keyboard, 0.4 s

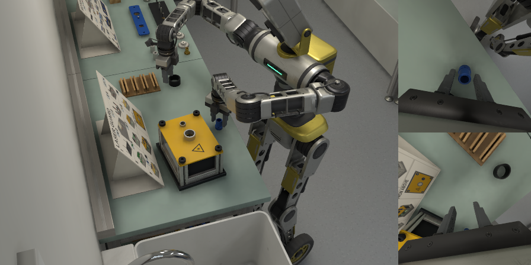R -131 1303 1589, 0 100 0, 35 0 94, 40. L 76 1437 1467, 0 100 0, 81 0 -59, 43. Base. Camera 1475, 0 72 70, 100 0 0

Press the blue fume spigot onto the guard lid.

L> f4
